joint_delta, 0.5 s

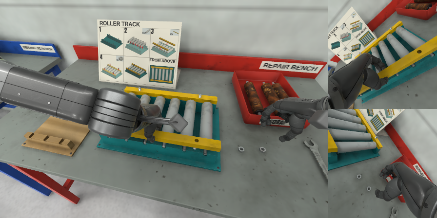R joints 95 67 -77 118 78 -65 24, 490 -234 95, 0 0 -100, 87 49 0, 44, tips 15 17 124, 24 76 126, 7 76 125, -10 40 66, -22 39 60. L joints 123 43 -107 137 63 -78 98, 417 114 91, 1 -2 -100, -100 2 -1, 20, tips 16 -29 124, 24 -64 126, 7 -64 125, -10 -43 56, -22 -42 51. Torso joints 186. Base. Camera 159 17 463, 69 16 -70, 20 -98 -3

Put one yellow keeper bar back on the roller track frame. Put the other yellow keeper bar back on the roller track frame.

R500500500500500500500501t500499500m500500500r500500500l500500500 L489501494503484501506485t504470488i496517494m499514494r500500500l500500500 B500500500
